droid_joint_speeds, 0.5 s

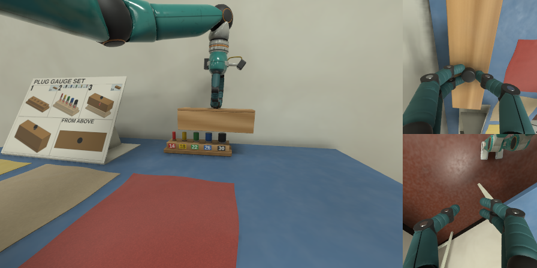R joints 75 103 -53 135 106 -84 -37, 315 -320 1005, 1 1 -100, 0 100 1, 36, tips 0 -27 146, 12 26 147, -12 26 147. L joints 90 66 -58 62 87 -104 51, 570 407 1037, -2 3 -100, -81 -59 0, 16, tips 0 17 144, 12 -17 146, -12 -15 146. Torso joints 466. Base. Head 46 14. Camera 173 67 1065, 68 69 -25, 72 -70 0

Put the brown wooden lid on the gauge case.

[0.00, 0.00, 0.00, 0.00, 0.00, 0.00, 0.00, 0.71, 0.000, 0.000, 0.000, 0.000, 0.000, 0.000, 0.000, 0.000, 0.000, -0.20, 0.19, 0.05, 0.05, 0.02, 0.10, -0.11, 0.99, 0.000, 0.000, 0.000, 0.000, 0.000, 0.000, 0.000, 0.000, 0.000, 0.000, 0.000, 0.000, 0.000, 0.00, 0.00]
